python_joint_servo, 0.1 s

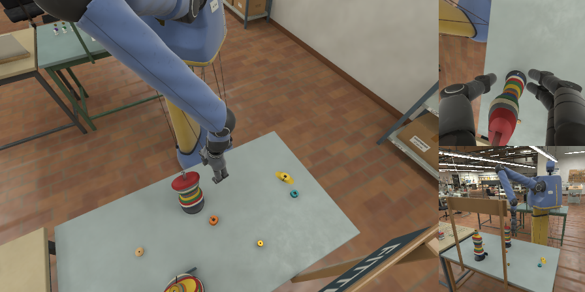R joints -4 117 -44 123 -42 9 149, 310 -670 249, -16 11 -98, 79 -58 -19, 62, tips 0 -42 176, 15 42 178, -15 42 178. Torso joints 894. Base. Camera 476 -1096 1076, -16 55 -82, 96 27 -1
arm.servo_j([-0.069, 2.045, -0.775, 2.155, -0.732, 0.164, 2.605])
arm.gripper.move(0.062)
arm.move_thumb(0.000, -0.042, 0.176)
arm.move_index(0.015, 0.042, 0.178)
arm.move_middle(-0.015, 0.042, 0.178)
torso.move(0.894)
base.move(0.000, 0.000, 0.000)

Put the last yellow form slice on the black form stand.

arm.servo_j([-0.138, 1.966, -0.693, 2.203, -0.747, -0.020, 2.401])
arm.gripper.move(0.061)
arm.move_thumb(0.000, -0.043, 0.176)
arm.move_index(0.015, 0.041, 0.178)
arm.move_middle(-0.015, 0.040, 0.178)
